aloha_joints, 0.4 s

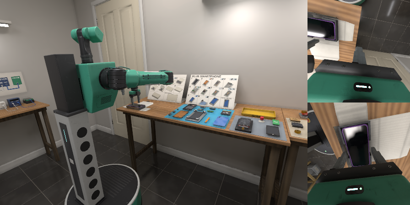R joints 84 18 -95 107 -98 85 -2, 483 11 52, 0 0 -100, 100 1 0, 78. L joints 104 46 -109 118 94 -78 70, 502 190 122, 0 0 -100, 1 100 0, 0. Torso joints 584. Base. Camera -536 -947 449, 77 57 -28, 57 -82 -7
[1.816, 0.797, -1.900, 2.059, 1.649, -1.357, 1.219, 0.00, 1.460, 0.322, -1.667, 1.864, -1.711, 1.477, -0.029, 0.71, 0.584, 0.000, 0.000, 0.000]

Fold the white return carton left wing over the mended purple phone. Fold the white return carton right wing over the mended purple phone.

[1.816, 0.797, -1.899, 2.059, 1.649, -1.357, 1.219, 0.00, 1.500, 0.402, -1.655, 1.916, -1.672, 1.491, -0.359, 0.21, 0.584, 0.000, 0.000, 0.000]
